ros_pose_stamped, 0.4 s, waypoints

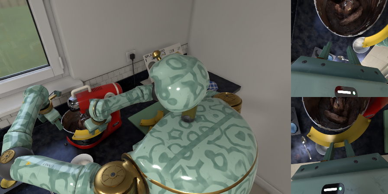R 443 124 216, 41 3 -91, 8 -100 0, 31. L 572 263 242, 12 -15 -98, -96 -25 -8, 50. Base. Camera -191 335 899, 62 -50 -61, -63 -78 0
right_pose: {position: {x: 0.4429, y: 0.1235, z: 0.2156}, orientation: {x: -0.977, y: -0.040, z: -0.208, w: 0.008}}
right_gripper: {position: 0.0311}
left_pose: {position: {x: 0.5715, y: 0.2630, z: 0.2423}, orientation: {x: 0.786, y: -0.611, z: 0.095, w: 0.023}}
left_gripper: {position: 0.0499}
base: {forward: 0.0000, left: 0.0000, turn_left: 0.000}

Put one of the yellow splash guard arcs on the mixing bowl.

right_pose: {position: {x: 0.4473, y: 0.1225, z: 0.2156}, orientation: {x: -0.977, y: -0.040, z: -0.208, w: 0.008}}
right_gripper: {position: 0.0211}
left_pose: {position: {x: 0.5718, y: 0.2637, z: 0.2427}, orientation: {x: 0.788, y: -0.608, z: 0.095, w: 0.022}}
base: {forward: 0.0002, left: -0.0002, turn_left: 0.000}
